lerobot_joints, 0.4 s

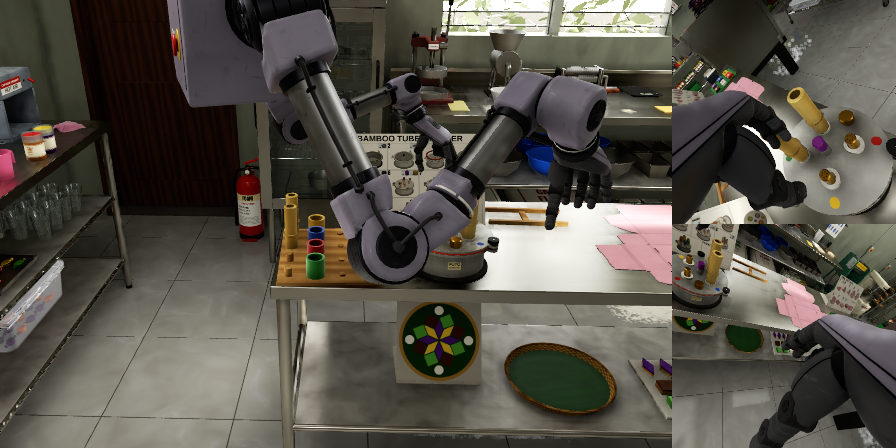R joints 11 30 122 48 -92 -11, 481 -310 414, 0 0 -100, 82 57 0, 96, tips 15 -12 123, 26 105 124, 5 106 125, -16 106 122, -40 102 103. L joints 21 15 85 39 -78 -42, 570 300 268, 1 0 -100, -74 67 -1, 50, tips 15 -14 124, 23 -79 125, 5 -80 125, -11 -40 66, -27 -38 60. Torso joints 706. Base. Camera -158 -1032 806, 29 86 -43, 95 -32 0
{"right_j1.pos": 11.5, "right_j2.pos": 30.4, "right_j3.pos": 122.1, "right_j4.pos": 48.1, "right_j5.pos": -92.0, "right_j6.pos": -11.5, "right_grip.pos": 100, "right_thumb_x.pos": 15.0, "right_thumb_y.pos": -12.0, "right_thumb_z.pos": 123.1, "right_index_x.pos": 25.9, "right_index_y.pos": 105.5, "right_index_z.pos": 124.4, "right_middle_x.pos": 5.0, "right_middle_y.pos": 106.2, "right_middle_z.pos": 125.3, "right_ring_x.pos": -16.1, "right_ring_y.pos": 106.2, "right_ring_z.pos": 121.7, "right_little_x.pos": -39.7, "right_little_y.pos": 102.0, "right_little_z.pos": 103.2, "left_j1.pos": 21.5, "left_j2.pos": 14.6, "left_j3.pos": 84.6, "left_j4.pos": 39.1, "left_j5.pos": -78.3, "left_j6.pos": -42.5, "left_grip.pos": 52, "left_thumb_x.pos": 15.1, "left_thumb_y.pos": -14.2, "left_thumb_z.pos": 124.4, "left_index_x.pos": 23.4, "left_index_y.pos": -79.5, "left_index_z.pos": 125.2, "left_middle_x.pos": 5.0, "left_middle_y.pos": -79.6, "left_middle_z.pos": 125.4, "left_ring_x.pos": -11.3, "left_ring_y.pos": -40.4, "left_ring_z.pos": 65.6, "left_little_x.pos": -27.1, "left_little_y.pos": -37.8, "left_little_z.pos": 59.7, "t1.pos": 706.2, "forward.pos": 0.0, "left.pos": 0.0, "turn_left.pos": 0.0}

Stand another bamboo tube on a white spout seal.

{"right_j1.pos": 11.5, "right_j2.pos": 30.3, "right_j3.pos": 122.1, "right_j4.pos": 47.9, "right_j5.pos": -92.1, "right_j6.pos": -11.6, "right_grip.pos": 100, "right_thumb_x.pos": 15.0, "right_thumb_y.pos": -11.9, "right_thumb_z.pos": 123.1, "right_index_x.pos": 25.9, "right_index_y.pos": 105.4, "right_index_z.pos": 124.4, "right_middle_x.pos": 5.0, "right_middle_y.pos": 106.2, "right_middle_z.pos": 125.3, "right_ring_x.pos": -16.1, "right_ring_y.pos": 106.2, "right_ring_z.pos": 121.8, "right_little_x.pos": -39.7, "right_little_y.pos": 102.0, "right_little_z.pos": 103.2, "left_j1.pos": 8.8, "left_j2.pos": 28.0, "left_j3.pos": 94.6, "left_j4.pos": 58.8, "left_j5.pos": -80.8, "left_j6.pos": -54.0, "left_grip.pos": 52, "left_thumb_x.pos": 15.2, "left_thumb_y.pos": -14.6, "left_thumb_z.pos": 124.3, "left_index_x.pos": 23.7, "left_index_y.pos": -79.7, "left_index_z.pos": 125.2, "left_middle_x.pos": 5.0, "left_middle_y.pos": -79.0, "left_middle_z.pos": 125.3, "left_ring_x.pos": -11.5, "left_ring_y.pos": -40.4, "left_ring_z.pos": 65.7, "left_little_x.pos": -27.2, "left_little_y.pos": -37.7, "left_little_z.pos": 59.4, "t1.pos": 706.3, "forward.pos": 0.0, "left.pos": 0.0, "turn_left.pos": 0.0}
